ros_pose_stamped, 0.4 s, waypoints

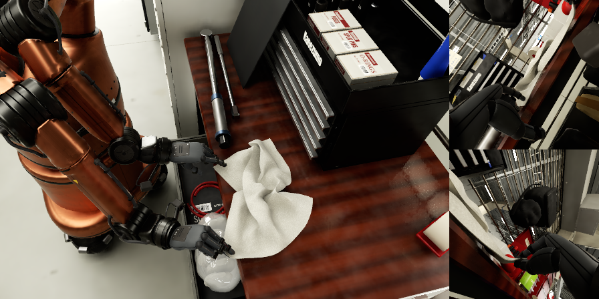R 736 -154 752, 89 16 -43, 43 8 90, 0, tips 12 35 105, 15 43 106, 5 38 53, -8 36 47. L 577 17 711, 42 39 -82, -72 -41 -56, 42, tips 13 -2 105, 12 -76 105, 5 -37 63, -8 -33 56. Camera 854 -364 1417, -32 51 -80, 84 54 1
right_pose: {position: {x: 0.7360, y: -0.1539, z: 0.7518}, orientation: {x: 0.543, y: 0.650, z: 0.407, w: 0.343}}
right_gripper: {position: 0.0000}
right_thumb: {thumb_x: 0.0117, thumb_y: 0.0354, thumb_z: 0.1047}
right_index: {index_x: 0.0147, index_y: 0.0432, index_z: 0.1056}
right_middle: {middle_x: 0.0054, middle_y: 0.0378, middle_z: 0.0527}
right_ring: {ring_x: -0.0083, ring_y: 0.0357, ring_z: 0.0470}
left_pose: {position: {x: 0.5774, y: 0.0175, z: 0.7111}, orientation: {x: -0.834, y: 0.463, z: -0.093, w: 0.287}}
left_gripper: {position: 0.0418}
left_thumb: {thumb_x: 0.0129, thumb_y: -0.0022, thumb_z: 0.1048}
left_index: {index_x: 0.0125, index_y: -0.0763, index_z: 0.1054}
left_middle: {middle_x: 0.0048, middle_y: -0.0369, middle_z: 0.0628}
left_ring: {ring_x: -0.0084, ring_y: -0.0334, ring_z: 0.0559}

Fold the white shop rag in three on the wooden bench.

right_pose: {position: {x: 0.7358, y: -0.1538, z: 0.7518}, orientation: {x: 0.542, y: 0.647, z: 0.411, w: 0.343}}
right_thumb: {thumb_x: 0.0142, thumb_y: 0.0508, thumb_z: 0.0989}
right_index: {index_x: 0.0167, index_y: 0.0274, index_z: 0.0987}
right_middle: {middle_x: 0.0054, middle_y: 0.0378, middle_z: 0.0526}
right_ring: {ring_x: -0.0082, ring_y: 0.0350, ring_z: 0.0477}
left_pose: {position: {x: 0.5710, y: 0.0151, z: 0.7069}, orientation: {x: -0.820, y: 0.473, z: -0.108, w: 0.304}}
left_gripper: {position: 0.0416}
left_thumb: {thumb_x: 0.0128, thumb_y: -0.0023, thumb_z: 0.1045}
left_index: {index_x: 0.0127, index_y: -0.0762, index_z: 0.1051}
left_middle: {middle_x: 0.0047, middle_y: -0.0362, middle_z: 0.0636}
left_ring: {ring_x: -0.0084, ring_y: -0.0334, ring_z: 0.0560}
